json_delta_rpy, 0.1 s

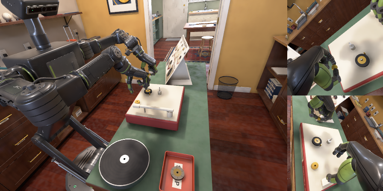R 434 82 1016, 0 1 -100, 64 77 0, 60, tips 14 10 124, 24 84 125, 6 84 125, -10 40 66, -21 39 60. L 430 288 988, 0 0 -100, -100 0 0, 4, tips 18 -33 106, 19 -60 108, 6 -44 65, -10 -42 58, -22 -41 52. Base. Camera 691 -486 1377, -32 77 -55, 94 32 -9

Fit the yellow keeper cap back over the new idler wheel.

{"right": {"position": {"x": -0.7, "y": -19.4, "z": 0.3}}, "left": {"position": {"x": 0.8, "y": -19.1, "z": -6.7}, "rotation": {"roll": -0.1, "pitch": 0.0, "yaw": 3.0}, "grip": 0.00}}
